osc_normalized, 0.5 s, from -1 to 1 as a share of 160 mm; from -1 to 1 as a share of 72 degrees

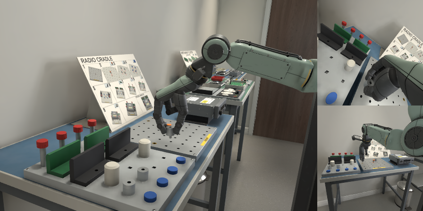R 373 -250 905, -4 5 -100, 58 -81 -6, 17, tips 20 38 149, 31 73 150, 9 74 150, -13 50 68. Base. Camera 737 384 1157, -44 -87 -24, -90 44 5

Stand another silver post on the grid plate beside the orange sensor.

[-0.507, -0.505, -0.021, -0.012, -0.022, -0.051, 0.96, 0.000, 0.000, 0.000, 0.000, 0.000, 0.000, 0.000, 0.000, 0.000, 0.000, 0.000, 0.000, 0.000, 0.000, 0.000]
